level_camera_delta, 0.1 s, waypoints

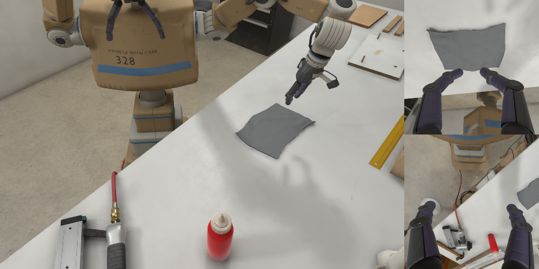R -188 365 740, 0 100 0, 100 0 8, 126, tips 0 -74 146, 0 74 147. L 288 547 685, -14 98 15, -73 0 -68, 30, tips 0 23 146, 0 -23 147. Camera 1569, 0 72 69, 100 0 0

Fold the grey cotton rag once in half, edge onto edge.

R500500500500500500500 L513522525500500500497t500498500i500503499
